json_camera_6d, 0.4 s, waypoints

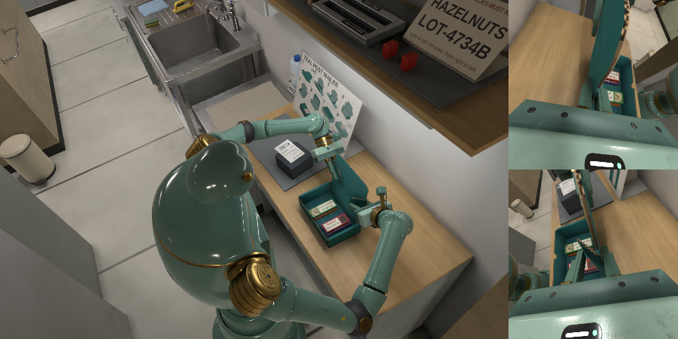R 359 122 1217, -26 -19 95, 92 -33 19, 30. L 309 24 1308, 35 93 -7, -92 33 -20, 7. Base. Camera 1212, -16 -62 -77
{"right": {"position": [0.359, 0.122, 1.217], "rotation": [-0.275, -0.925, -0.262, 0.924, -0.330, 0.193], "gripper": 0.030}, "left": {"position": [0.309, 0.024, 1.308], "rotation": [0.161, -0.137, -0.977, -0.922, 0.333, -0.198], "gripper": 0.007}, "base": [0.000, 0.000, 0.000]}

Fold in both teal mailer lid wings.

{"right": {"position": [0.364, 0.144, 1.185], "rotation": [-0.275, -0.925, -0.262, 0.925, -0.329, 0.191], "gripper": 0.040}, "left": {"position": [0.308, 0.024, 1.307], "rotation": [0.161, -0.138, -0.977, -0.922, 0.333, -0.199], "gripper": 0.000}, "base": [0.000, 0.000, 0.000]}
